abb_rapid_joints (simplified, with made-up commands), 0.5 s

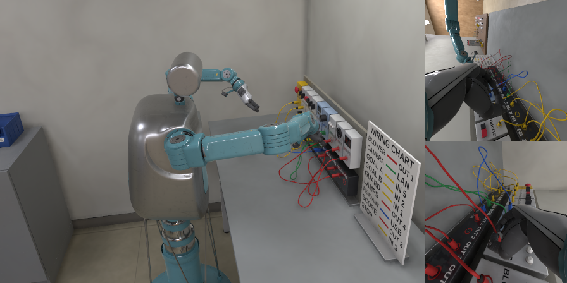R joints 109 17 -108 79 80 -26 -29, 652 25 175, 67 -1 -74, 1 100 0, 0, tips 18 36 106, 19 55 108, 6 44 74. L joints 75 100 -61 124 -57 44 91, 440 341 228, 67 0 -75, 0 100 0, 11, tips 17 -28 107, 17 -66 108, 6 -43 75. Torso joints 268. Base. Camera 130 -1368 921, 4 90 -44, 99 -9 -9
T_ROB_R: MoveAbsJ [108.7,16.5,-107.9,79.3,79.7,-26.0,-28.9], v10, fine, tool0;
T_ROB_R: g_MoveTo 0.0;
T_ROB_R: Set_thumb [18.0,36.4,106.5];
T_ROB_R: Set_index [19.3,54.5,108.0];
T_ROB_R: Set_middle [6.4,43.7,74.3];
T_ROB_L: MoveAbsJ [75.3,99.6,-61.1,124.5,-57.4,44.1,90.5], v10, fine, tool0;
T_ROB_L: g_MoveTo 11.3;
T_ROB_L: Set_thumb [17.1,-28.1,106.6];
T_ROB_L: Set_index [17.4,-65.8,107.7];
T_ROB_L: Set_middle [6.4,-43.1,74.5];
Set_torso [267.9];
Set_base [0.0,0.0,0.0];

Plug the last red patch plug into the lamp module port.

T_ROB_R: MoveAbsJ [107.9,15.9,-106.9,76.2,83.6,-25.9,-34.1], v30, fine, tool0;
T_ROB_R: g_MoveTo 0.2;
T_ROB_R: Set_thumb [20.2,52.7,96.8];
T_ROB_R: Set_index [22.2,39.0,98.4];
T_ROB_R: Set_middle [6.4,43.9,69.2];
T_ROB_L: MoveAbsJ [75.3,99.3,-61.0,124.2,-57.6,44.2,90.7], v10, fine, tool0;
T_ROB_L: g_MoveTo 11.2;
T_ROB_L: Set_thumb [16.8,-27.5,106.8];
T_ROB_L: Set_index [16.9,-65.8,108.3];
T_ROB_L: Set_middle [6.4,-43.2,74.7];
Set_base [0.0,-0.1,0.0];
